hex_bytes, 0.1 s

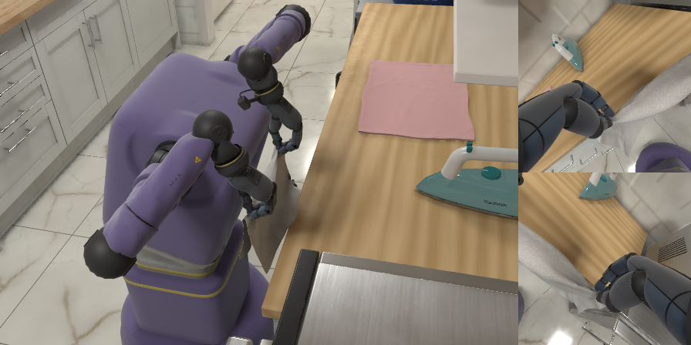R -55 709 811, -22 97 7, 94 23 -24, 0, tips 17 36 104, 26 47 106, 7 47 106. L 7 708 1026, -23 97 6, -94 -24 25, 0, tips 18 -38 104, 26 -48 106, 7 -48 106. Camera 1730, -4 61 79, 100 6 0

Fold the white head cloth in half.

8018658B6800800800FFF8008008008008008008008008008047938AD7F77FE802FF5800800800800800800800800800
